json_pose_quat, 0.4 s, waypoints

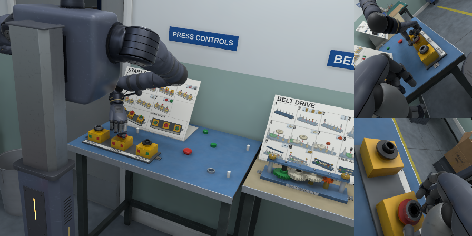R 324 -28 59, 0 0 -100, -78 -63 0, 30, tips 16 16 107, 16 78 108, 7 43 74, -10 40 66, -21 39 60. L 398 359 171, -5 -26 -97, 16 95 -26, 19, tips 15 -23 125, 15 -70 125, 6 -43 74, -10 -41 66, -22 -39 59. Camera -843 -676 700, 88 30 -38, 36 -93 8
{"right": {"position": [0.324, -0.028, 0.059], "rotation": [0.001, -0.903, 0.430, 0.003], "gripper": 0.030, "thumb": [0.016, 0.016, 0.107], "index": [0.016, 0.078, 0.108], "middle": [0.007, 0.043, 0.074], "ring": [-0.010, 0.040, 0.066], "little": [-0.021, 0.039, 0.060]}, "left": {"position": [0.398, 0.359, 0.171], "rotation": [0.012, -0.084, -0.988, 0.130], "gripper": 0.019, "thumb": [0.015, -0.023, 0.125], "index": [0.015, -0.070, 0.125], "middle": [0.006, -0.043, 0.074], "ring": [-0.010, -0.041, 0.066], "little": [-0.022, -0.039, 0.059]}}

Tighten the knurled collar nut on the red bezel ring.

{"right": {"position": [0.323, -0.028, 0.059], "rotation": [0.000, -0.905, 0.425, 0.002], "gripper": 0.023, "thumb": [0.017, 0.021, 0.107], "index": [0.017, 0.073, 0.108], "ring": [-0.010, 0.041, 0.065]}, "left": {"ring": [-0.010, -0.040, 0.065], "little": [-0.021, -0.039, 0.059]}}
